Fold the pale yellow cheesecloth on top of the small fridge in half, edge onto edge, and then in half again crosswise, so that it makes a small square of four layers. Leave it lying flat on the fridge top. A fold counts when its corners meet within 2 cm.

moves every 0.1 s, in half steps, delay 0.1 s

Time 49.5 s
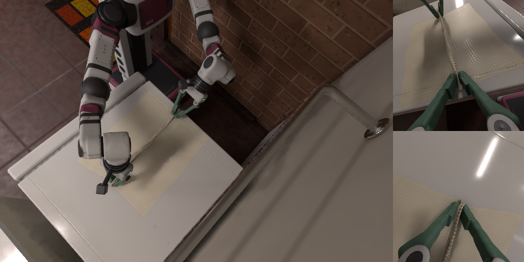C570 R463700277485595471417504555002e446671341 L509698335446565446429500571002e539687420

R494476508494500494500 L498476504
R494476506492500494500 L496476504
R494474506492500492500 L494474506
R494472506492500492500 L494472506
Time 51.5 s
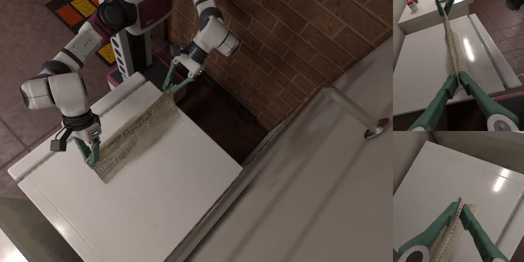C570 R451667287507584446416534542002e419662348 L501666343446565446429500571002e539667419

R491482512496496500500 L492478508
R494482510496498500500 L494482506
R494484508498498500500 L494484506
hold
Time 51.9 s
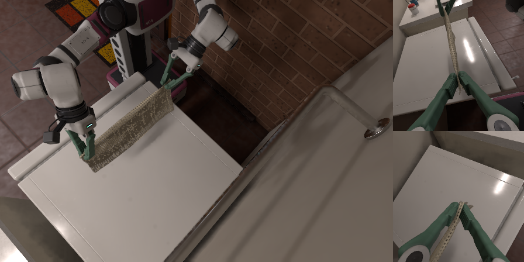C570 R450664289508583444415535540002e417661350 L499662344446565446429500571002e538665419

hold
hold
hold
hold
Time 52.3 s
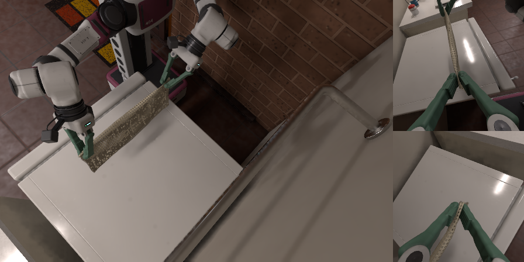C570 R449664289508583444415535539002e416660350 L499661344446565446429500571002e538664419

hold
hold
hold
hold
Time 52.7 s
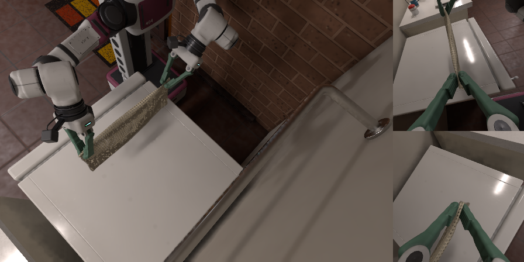C570 R449663289508583444415535539002e416660350 L499661344446565446429500571002e538664419

hold
R500498500498500500500
hold
hold
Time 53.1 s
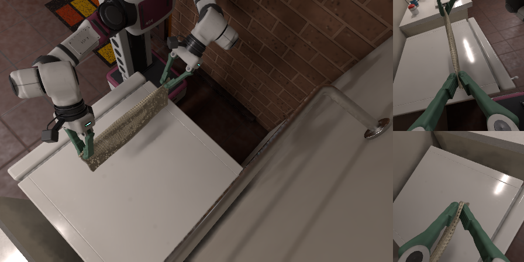C570 R449663289508582444415535539002e416660350 L499661344446565446429500571002e538664419

hold
hold
hold
R500500502
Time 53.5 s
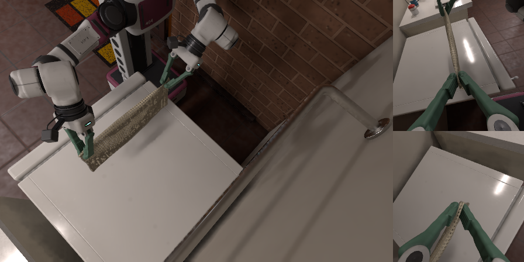C570 R449663289508582444415535539002e416660350 L499661344446565446429500571002e538664419

hold
hold
hold
hold
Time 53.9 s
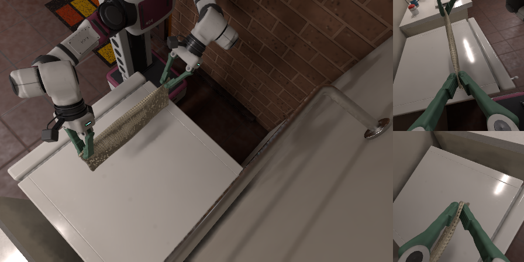C570 R449663289508582444415535539002e416660350 L499661344446565446429500571002e538664419

hold
hold
hold
hold
hold
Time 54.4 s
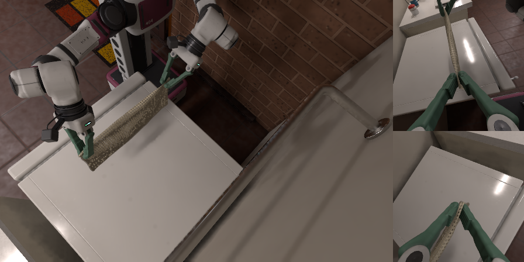C570 R449663289508582444415535539002e416660350 L499661344446565446429500571002e538664419

hold
hold
hold
hold
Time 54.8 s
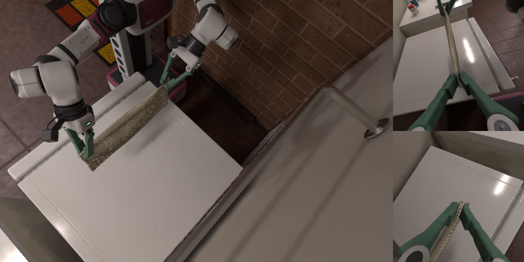C570 R449663289508582444415535539002e416660350 L499661344446565446429500571002e538664419

hold
hold
hold
hold
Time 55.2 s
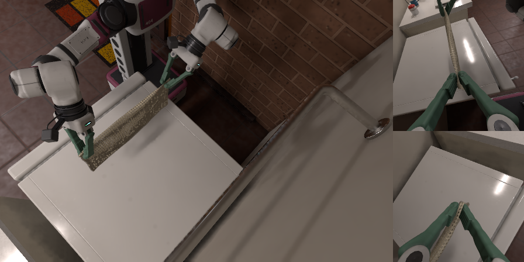C570 R449663289508582444415535539002e416660350 L499661344446565446429500571002e538664419

hold
hold
hold
hold
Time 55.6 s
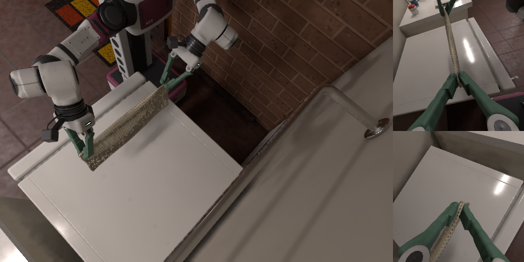C570 R449663289508582444415535539002e416660350 L499661344446565446429500571002e538664419

hold
hold
hold
hold
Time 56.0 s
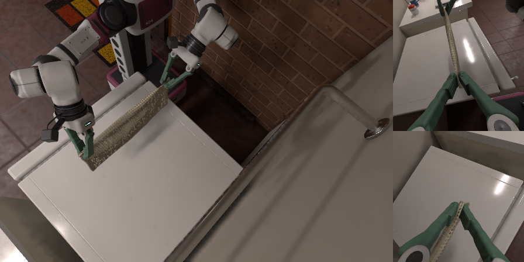C570 R449663289508582444415535539002e416660350 L499661344446565446429500571002e538664419

hold
L500498502
hold
hold
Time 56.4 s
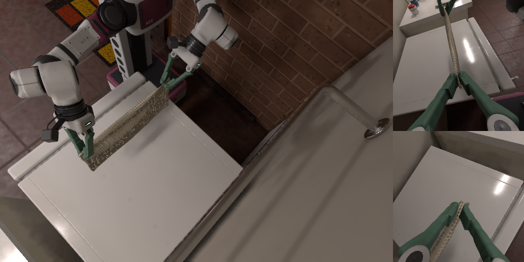C570 R449663289508582444415535539002e416660350 L499661344446565446429500571002e538664419

hold
hold
hold
hold
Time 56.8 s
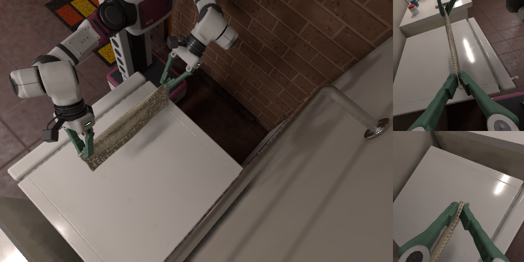C570 R449663289508582444415535539002e416660350 L499661344446565446429500571002e538664419

hold
hold
hold
hold
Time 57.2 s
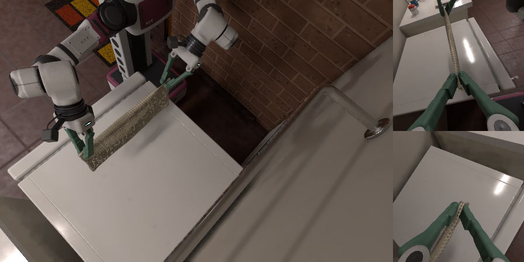C570 R449663289508582444415535539002e416660350 L499661344446565446429500571002e538664419

hold
hold
hold
hold
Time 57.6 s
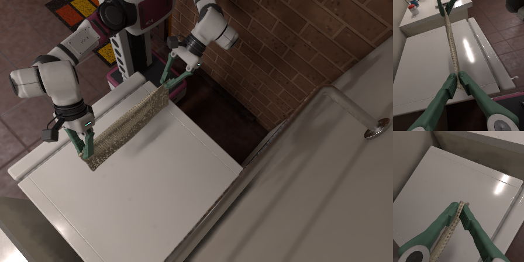C570 R449663289508582444415535539002e416660350 L499661344446565446429500571002e538664419

hold
hold
hold
hold
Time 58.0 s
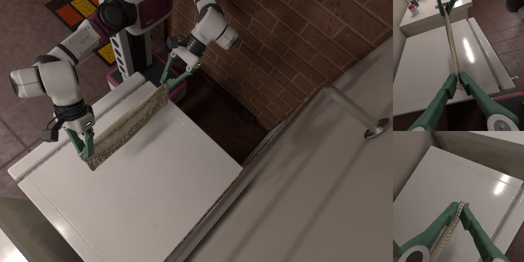C570 R449663289508582444415535539002e416660350 L499661344446565446429500571002e538664419

hold
hold
hold
hold
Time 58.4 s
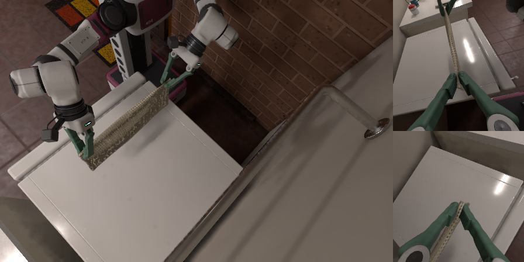C570 R449663289508582444415535539002e416660350 L499661344446565446429500571002e538664419

hold
R502502498 L504502498
R506504494 L506504494
R508506490502500500500 L510506493
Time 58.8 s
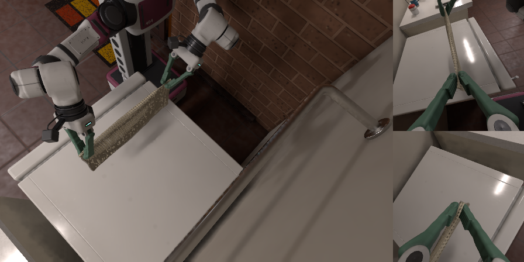C570 R450664289508582444415535539002e416660350 L500662344446565446429500571002e538664419

R510508491502502500500 L510508491
R510508491 L511510489500498500500
R510508491 L512508491
R512510491500502500500 L512508491498498500500
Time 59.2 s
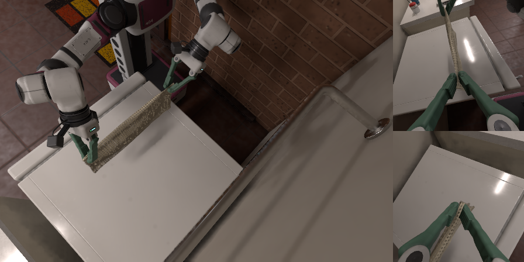C570 R452666286507583444415535540002e419662348 L502664341446565446429500570002e538664419

R500500500500500500500 L500500500500500500500
R494494506
hold
hold
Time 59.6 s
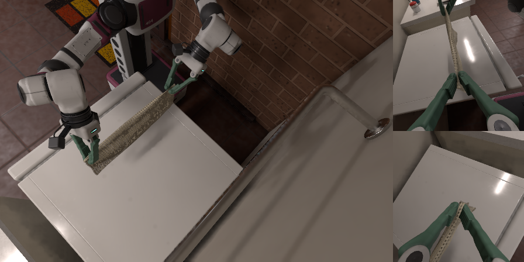C570 R452666286508583444415535540002e420662348 L502664341446565446429500570002e538663419

hold
hold
hold
L500498502
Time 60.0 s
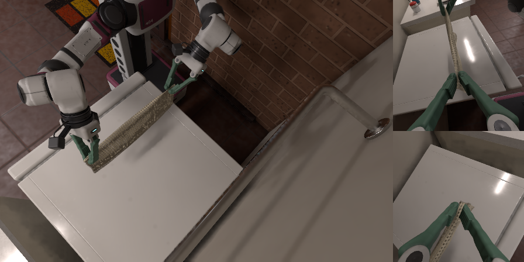C570 R452666286507583444415535540002e420662348 L502664341446565446429500570002e538663419

hold
hold
hold
hold
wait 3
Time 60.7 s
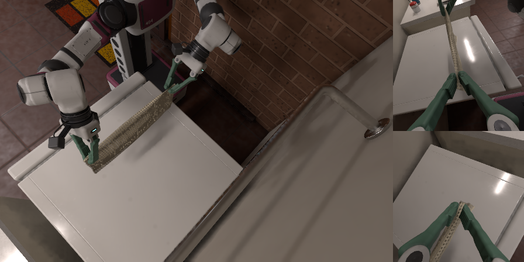C570 R452666286507583444415535540002e420662348 L502664341446565446429500570002e538663419

hold
hold
hold
hold
